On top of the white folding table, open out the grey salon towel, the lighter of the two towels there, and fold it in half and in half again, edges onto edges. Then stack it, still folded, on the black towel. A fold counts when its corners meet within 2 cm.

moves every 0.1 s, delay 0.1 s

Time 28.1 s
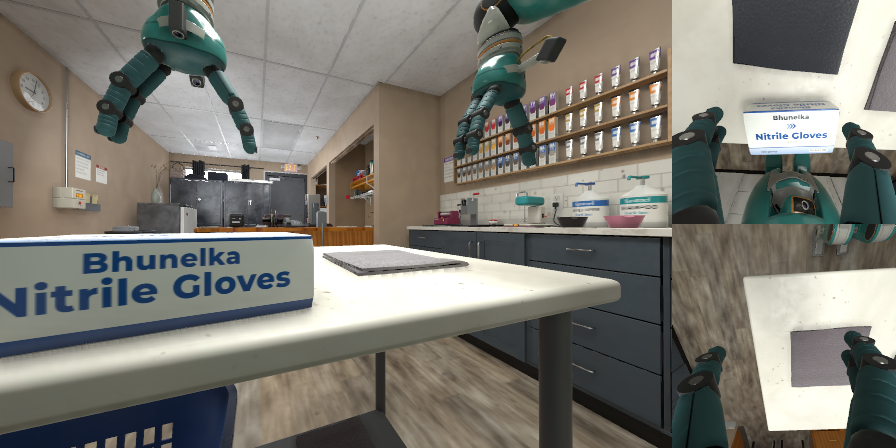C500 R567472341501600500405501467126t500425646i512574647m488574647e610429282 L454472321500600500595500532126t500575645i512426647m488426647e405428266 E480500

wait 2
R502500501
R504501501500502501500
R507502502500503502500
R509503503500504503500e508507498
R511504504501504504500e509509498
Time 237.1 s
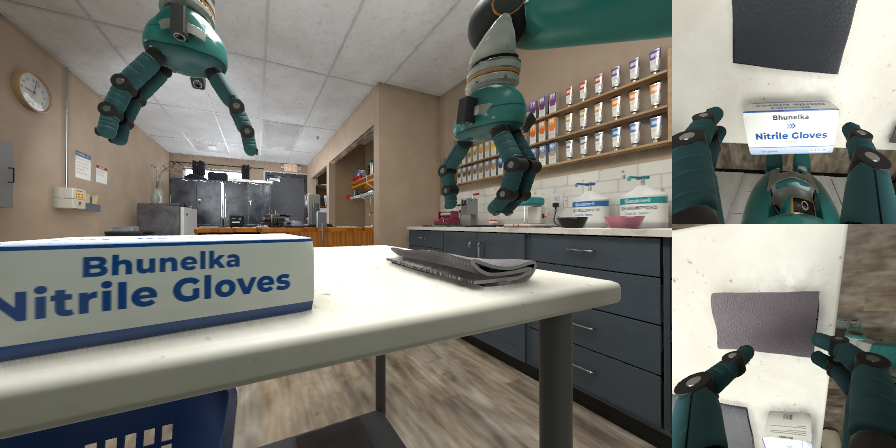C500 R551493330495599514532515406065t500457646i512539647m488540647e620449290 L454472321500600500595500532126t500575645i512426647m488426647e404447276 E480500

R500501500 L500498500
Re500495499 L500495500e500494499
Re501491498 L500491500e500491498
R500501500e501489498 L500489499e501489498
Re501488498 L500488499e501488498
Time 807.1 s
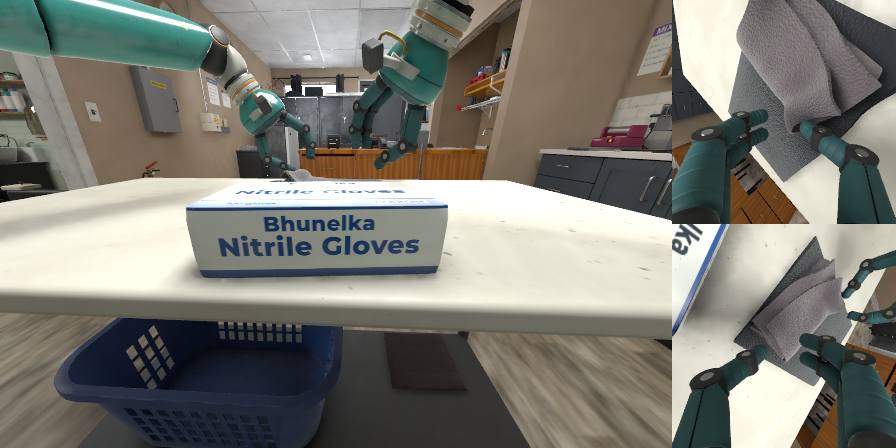C520 R516502345466582545450443566034t500474645i512525647m488525647e603469290 L483508380557580518424559475035t500526645i512475646m488475647e414468304 E503520

hold
hold
hold
hold
L500501500
L500503500
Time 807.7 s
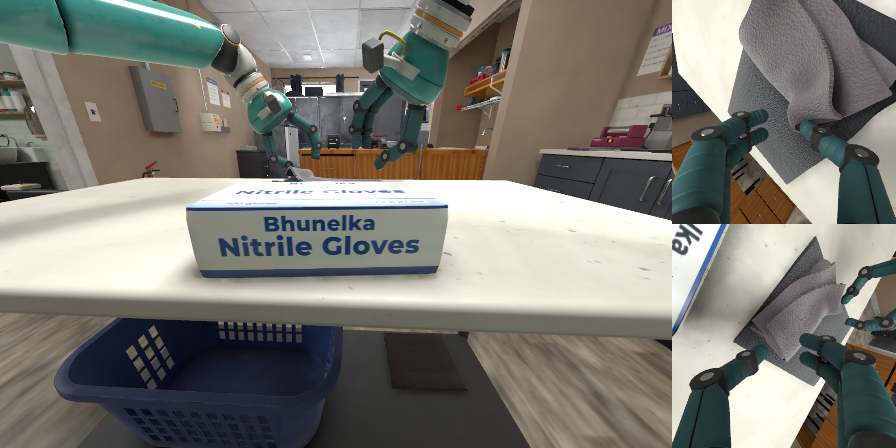C520 R516502345466582545450443566034t500474645i512525647m488525647e603469290 L485508381555582518423558474035t500526645i512475646m488475647e417467305 E503520

L500506500
L500507500500501500500
L500506500
L500505500
L500506500
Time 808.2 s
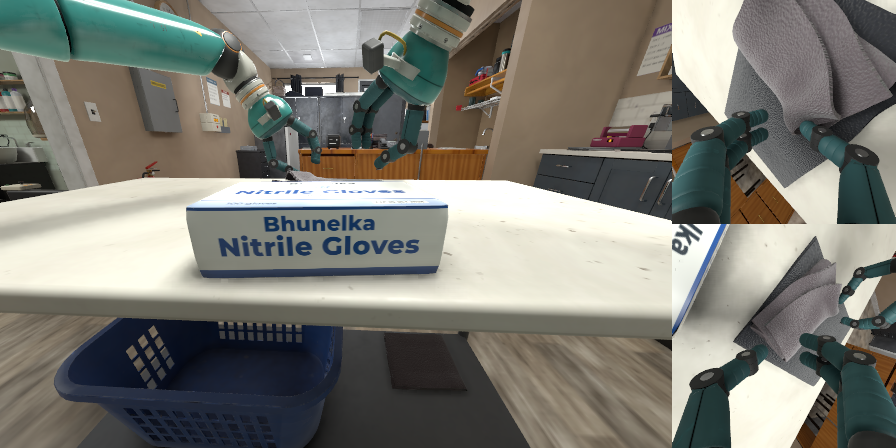C520 R516502345466582545450443566034t500474645i512525647m488525647e603469290 L485510381555582517423558474035t500526645i512475646m488475647e417468305 E503520

L500506500
L500506500
L500506500
L500506500t500500501
L499506500501500500500
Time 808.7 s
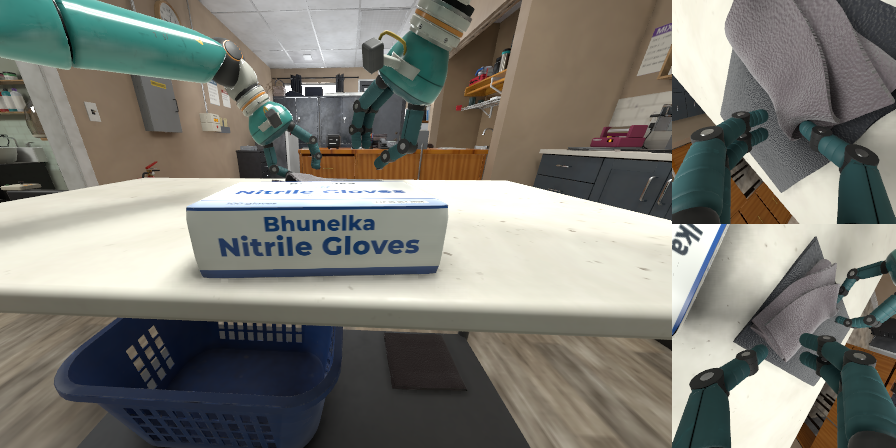C520 R516502345466582545450443566034t500474645i512525647m488525647e603469290 L485513381555582517423558474034t500526645i512475646m488475647e417470304 E503520

L499507500
L500506500
Lt500503501
Lt500504501
hold
Lt500505501
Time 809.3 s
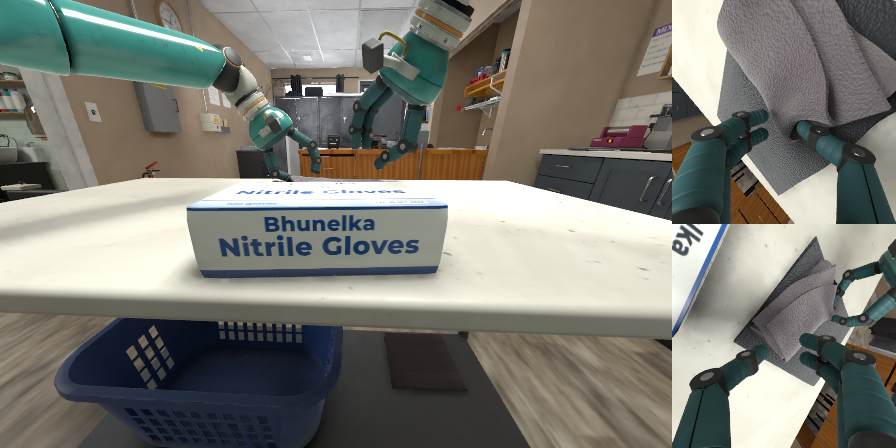C520 R516502345466582545450443566034t500474645i512525647m488525647e603469291 L484515381555581518423558475031t500523645i512475646m488475647e416471304 E503520

L499502501t500506501
L497498500500500499500
L493495499t500507501
L490494497501500497500t500507502
R500500500 L488494496501500496500
L487495496501500496500
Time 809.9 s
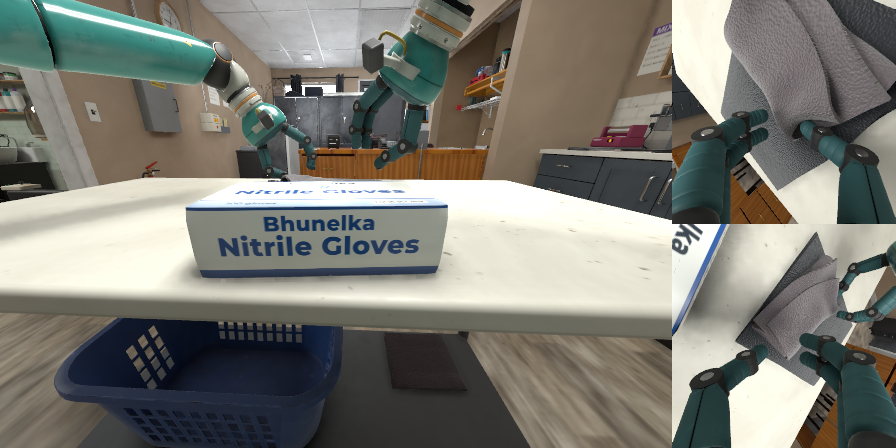C520 R516502345466582545450443566034t500474645i512525647m488525647e603469290 L481513380558579519424561475036t500528646i512475646m488475647e413471303 E503520

L487496495501500496500
L487497495501500496500t500501500
L487498494501500496500
L487497495502500495500t500499499
L486499494502500495500
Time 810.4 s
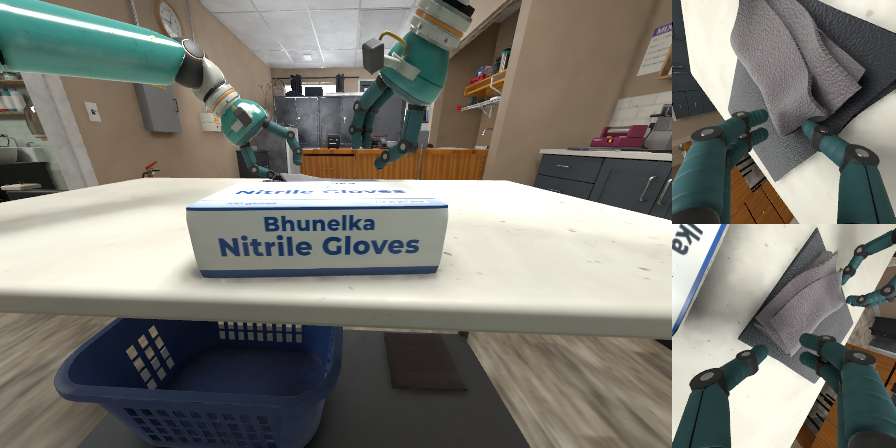C520 R516502345466582545450443566034t500474645i512525647m488525647e603469290 L474511377563575521429567477038t500529646i512475646m488475647e404472299 E503520

L486499494502500495500t500497499
L487498494501500495500
L487499494501500495500
L489499495501500495500
hold
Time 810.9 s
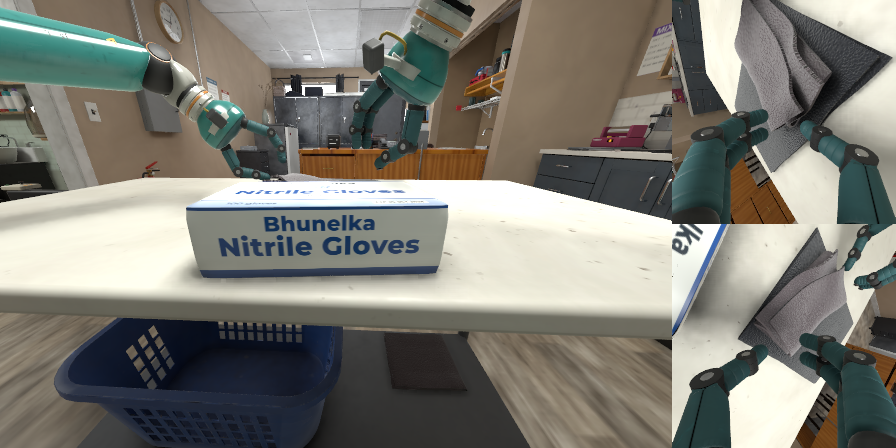C520 R516502345466582545450443566034t500474645i512525647m488525647e603469290 L467510374570568523436574479035t500527645i512475646m488475647e396475293 E503520

hold
hold
hold
L500504500
L500507500
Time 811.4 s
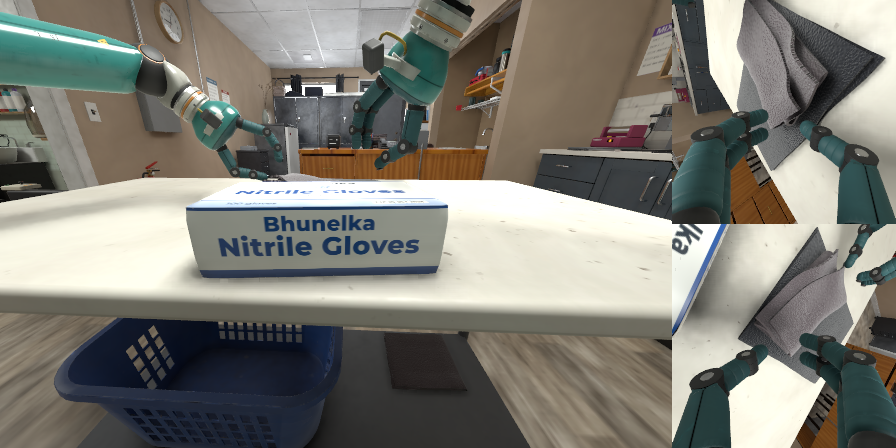C520 R516502345466582545450443566034t500474645i512525647m488525647e603469290 L466510374571566523437575479035t500527645i512475646m488475647e394476292 E503520

L501508500
L501507500
L501508500
L501507500501500501500
L500504500
